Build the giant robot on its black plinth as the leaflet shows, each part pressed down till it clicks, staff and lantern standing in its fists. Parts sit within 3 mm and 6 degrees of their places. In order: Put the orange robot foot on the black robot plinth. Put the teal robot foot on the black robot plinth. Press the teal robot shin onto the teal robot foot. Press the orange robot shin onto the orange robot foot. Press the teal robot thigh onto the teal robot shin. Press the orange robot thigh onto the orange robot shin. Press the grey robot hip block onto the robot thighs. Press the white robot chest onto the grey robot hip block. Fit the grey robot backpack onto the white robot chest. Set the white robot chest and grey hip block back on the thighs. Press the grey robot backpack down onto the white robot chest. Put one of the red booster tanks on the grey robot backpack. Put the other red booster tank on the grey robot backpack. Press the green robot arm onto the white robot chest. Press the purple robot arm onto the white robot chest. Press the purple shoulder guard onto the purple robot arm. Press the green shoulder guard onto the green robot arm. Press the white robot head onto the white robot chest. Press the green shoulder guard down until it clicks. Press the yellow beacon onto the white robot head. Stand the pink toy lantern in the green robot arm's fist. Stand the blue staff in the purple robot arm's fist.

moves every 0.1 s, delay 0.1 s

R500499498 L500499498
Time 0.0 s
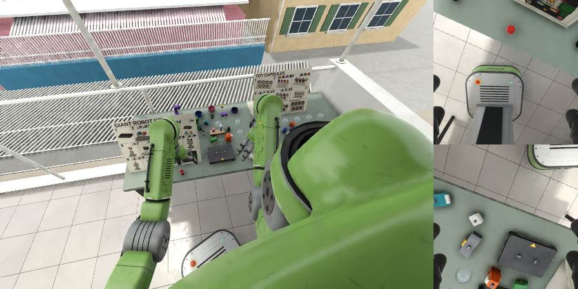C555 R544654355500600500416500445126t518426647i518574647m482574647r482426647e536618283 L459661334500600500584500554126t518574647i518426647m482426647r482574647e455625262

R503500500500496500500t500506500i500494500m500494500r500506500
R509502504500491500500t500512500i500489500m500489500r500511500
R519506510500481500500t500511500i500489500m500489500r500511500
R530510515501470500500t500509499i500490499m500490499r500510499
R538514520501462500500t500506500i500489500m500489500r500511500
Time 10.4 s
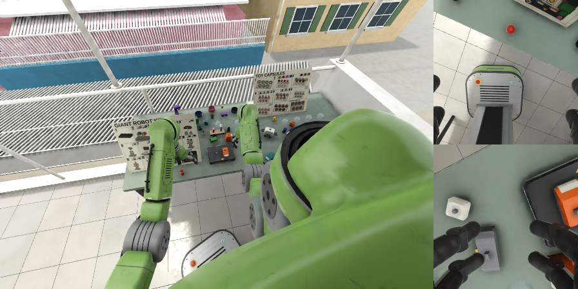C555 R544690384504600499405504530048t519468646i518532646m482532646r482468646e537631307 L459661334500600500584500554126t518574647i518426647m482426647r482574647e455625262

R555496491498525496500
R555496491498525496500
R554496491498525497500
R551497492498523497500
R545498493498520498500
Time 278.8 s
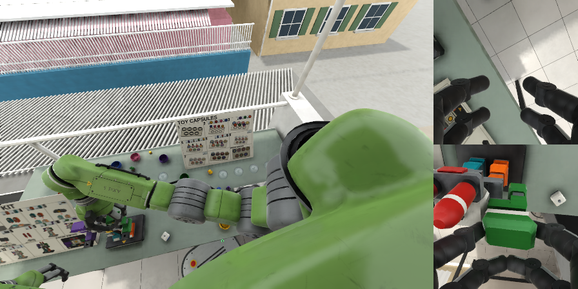C555 R409654277500595470595509528035t518476646i518527646m482506640r482496640e485607282 L364678233499600499468499405033t518524647i518476647m482476646r482524647e439630221

R502512499
R502507500
R502507500
R502508500
R502509500
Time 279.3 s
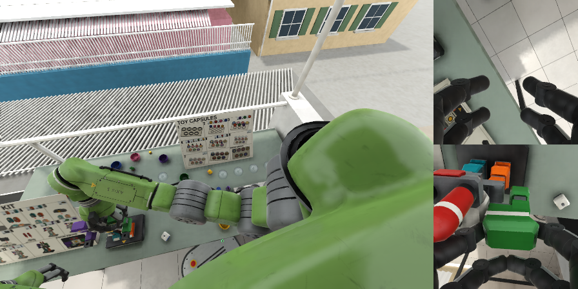C555 R409656277498595470595511528035t518477645i518527647m482506640r482496640e484608283 L363678234499600500468499405033t518524647i518476647m482476646r482524647e438630222

hold
R503509500t501526489i499457480m500482489r500518489
hold
R503509500
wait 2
R502501500500500499500t500514495i500476492m500490495r500509495
R503502500499500498500t499500500i500499500m500499500r500501500
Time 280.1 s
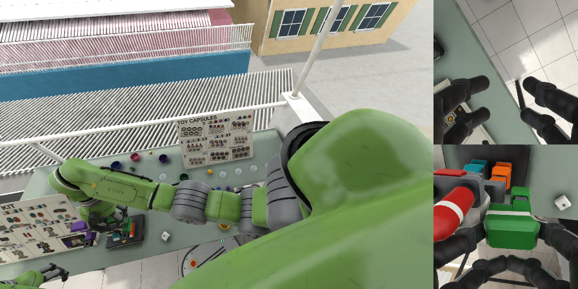C555 R409656277497596471595511529035t518477645i518528647m482506640r482495640e485609282 L363678234499600500468499405033t518524647i518476647m482476646r482524647e438630222

R503501500t500499500i500501500m500501500r500499500
R503499500t500498500i500501500m500501500r500499500
R503498500t500498501i500501500m500501500r500499500
R503496500t500497501i500502500m500502500r500498500
R502493500t500489501i500508499m500516503r500484503
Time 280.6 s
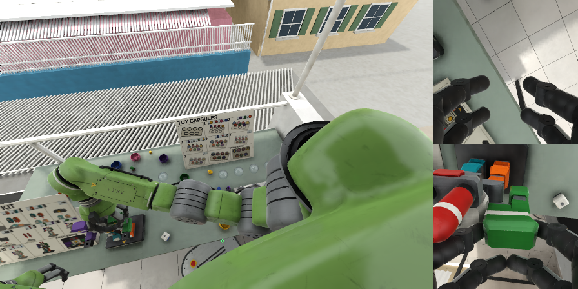C555 R410655277499595470595510528042t518473645i518531647m482509641r482493641e485608282 L364678233499600499468499405033t518524647i518476647m482476646r482524647e439630221

R502488499t501482501i500513500m500526505r500472505
R503481499501499500500i500509499m500525504r500473504
R507477498502496500500t500494500i500503499m500517502r500482502
R518481496504490500500t500502500i500499500m500509501r500491501
R529490493506485500500
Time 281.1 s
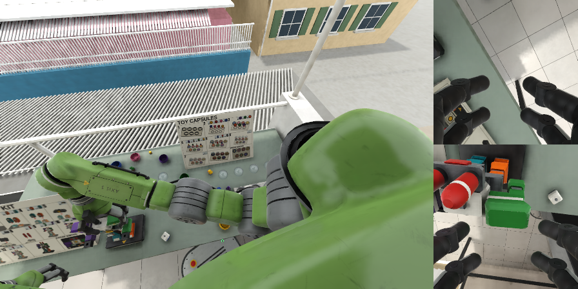C555 R413646276501596473593509535066t518458646i518540646m482537646r482463646e487603281 L364679233499600499468499405033t518524647i518476647m482476646r482524647e439630221

R538507491508480500500
R543523490509477501500m500501500r500499500
R541538491509478501500m500501500r500499500e536524488 Le499499500
R537547492508480501500
R533553493507482501500
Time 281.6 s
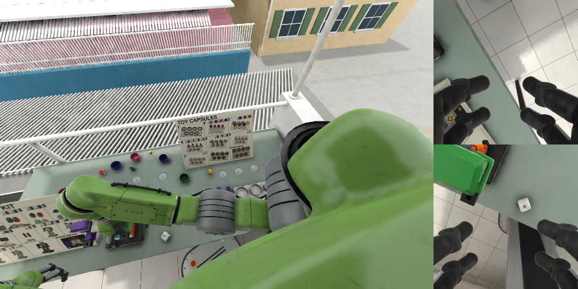C555 R431657273505599488575504566064t518460646i518540647m482539647r482461647e501607276 L363678234499600499468499405033t518524647i518476647m482476646r482524647e438629222

R529553494506484502500
R527550494505487503500
R525544495505488503500
R519532496503491502500
R512520497502495502500
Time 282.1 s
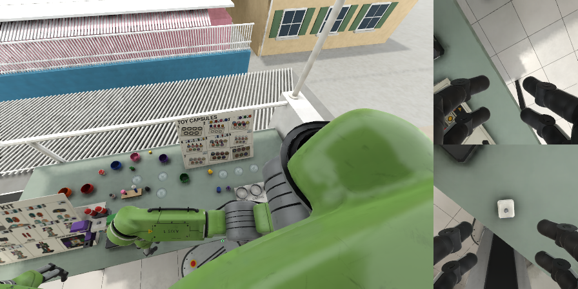C555 R445684270503600500554499584064t518460646i518540647m482539647r482461647e521623273 L363678234499600499468499405033t518524647i518476647m482476646r482524647e438629222

R506509499501498501500
hold
R501500500
hold
R501500500t500503500i500497500m500497500r500503500
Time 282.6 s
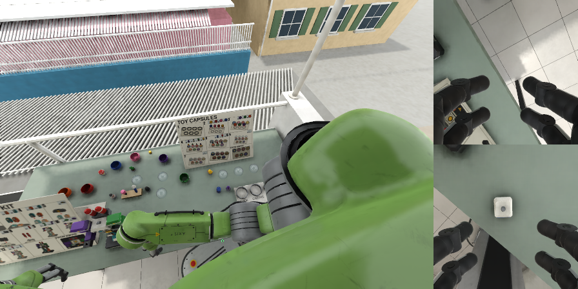C555 R447687270502600501553498585064t518460646i518540647m482539647r482461647e523624272 L363678234499600499468499405033t518524647i518476647m482476646r482524647e439629222

R501505500t500505500i500495500m500495500r500505500
R501511499i500495500m500495500
R501520499t500505500i500495500m500495500r500505500
R501528500500500501500t500503500i500495499m500495499r500504499
R501532500t500512498i500482496m500482496r500518496
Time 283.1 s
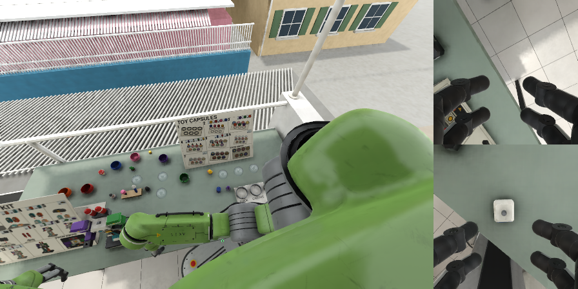C555 R446695269502600501553498585051t518467646i518533647m482533647r482467646e522627272 L363678234499600499468499405033t518524647i518476647m482476646r482524647e438629222

R501530500t500502500i500497500m500497500r500503500
R501523499t500499501i500503501m500504501r500497501
R501514499
R501507500
hold
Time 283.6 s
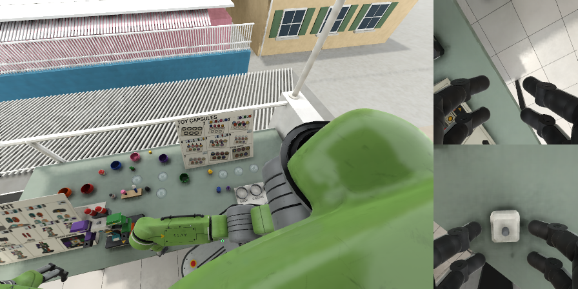C555 R446706269502600501553498585047t518468647i518531647m482531647r482469646e521630272 L363678234499600499468499405033t518524647i518476647m482476646r482524647e439629222

hold
hold
Rt500506500i500494500m500494500r500505500
Rt500512500i500489500m500489500r500511500
Rt500513500i500488500m500488500r500512500
Rt500513500i500488500m500488500r500512500
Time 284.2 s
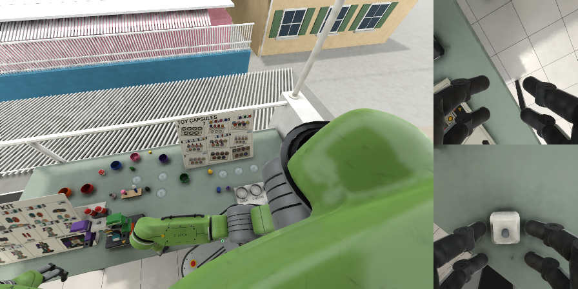C555 R446706269502600501553499585028t518479647i518523647m482523647r482477646e521630272 L363678234499600499468499405033t518524647i518476647m482476646r482524647e439629222

Rt500506500i500488500m500488500r500512500
Rt500506498i500491497m500493498r500506498
R502500500t500516492i500475489m500482491r500518491
Rt500526485i500463478m500472482r500528482
R501497500t500528484i500461477m500474483r500526483
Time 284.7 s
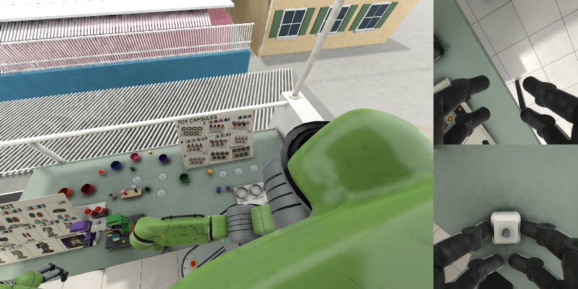C555 R446706269502600501553498585022t518482647i518520647m482506642r482494642e521630272 L363678234499600499468499405033t518524647i518476647m482476646r482524647e438629222

R501493500t500530485i500459477m500477486r500523487
R500484500
R499473499i500459477
R498462499500501500500
R496452498500503500500
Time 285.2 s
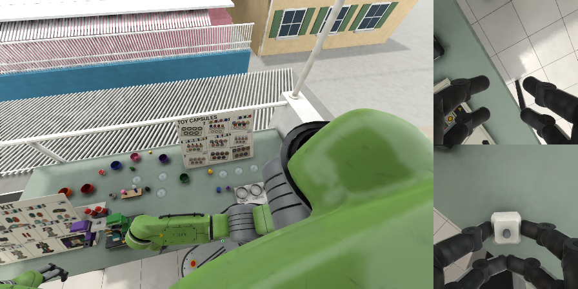C555 R445695269501600501553499585021t518482646i518519647m482505641r482495641e522627272 L363678234499600499468499405033t518524647i518476647m482476646r482524647e438629222

R491445497500505500500
R486442496500507500500
R480443496500509499500
R473445495500512499500
R469446495500515499500
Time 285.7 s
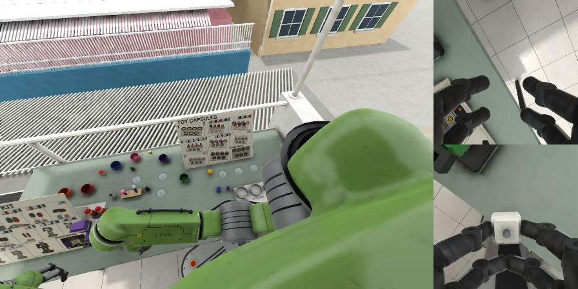C555 R436665267501600500565499576021t518482646i518519647m482505641r482495641e511616272 L363678234499600499468499405033t518524647i518476647m482476646r482524647e438629222

R468448497500516499500
R464451499500517500500
R460458502500519500500
R456471506500521500500
R451486510500524500500
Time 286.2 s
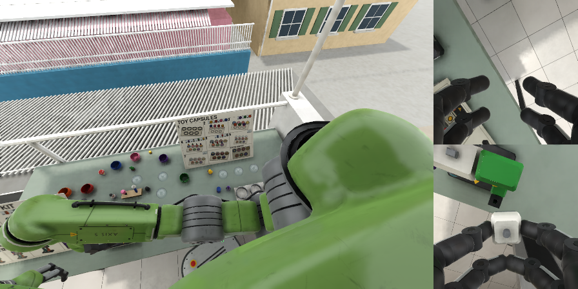C555 R415642268503600500587498549021t518482646i518519647m482505641r482495641e488600271 L363678234499600499468499405033t518524647i518476647m482476646r482524647e439629222

R453501512500523501500
R461511513500519501500
R474516511500513502500
R487513506500507502500
R497509502500503502500
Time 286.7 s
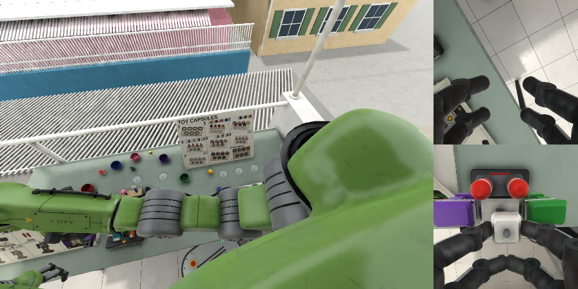C555 R397647273504600499598496521021t518482646i518519647m482505641r482495641e471598273 L364678233499600499468499405033t518524647i518476647m482476646r482524647e440629221

hold
hold
hold
R500500500500500501500
hold
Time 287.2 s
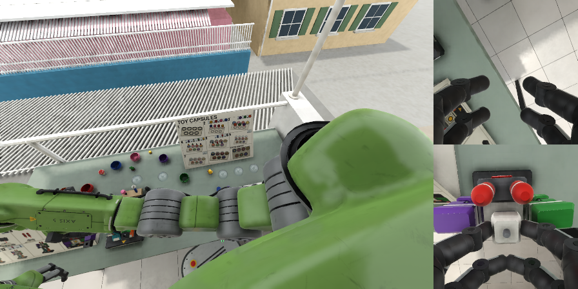C555 R396648274502600499598498520021t518482646i518519647m482505641r482495641e471599274 L364678234499600499468499405033t518524647i518476647m482476646r482524647e439629222

hold
R502500500
R501503499501500500500
R501507499
R501508499
